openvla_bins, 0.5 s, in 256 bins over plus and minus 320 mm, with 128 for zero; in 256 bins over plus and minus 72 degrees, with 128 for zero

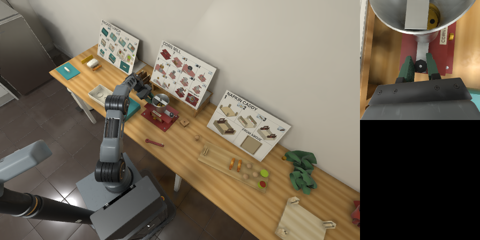R -200 -142 1277, 58 64 50, -41 76 -50, 29. Base. Camera 1121, 5 -52 -85

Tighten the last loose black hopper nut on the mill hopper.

128 128 128 127 142 149 1 128 128 128
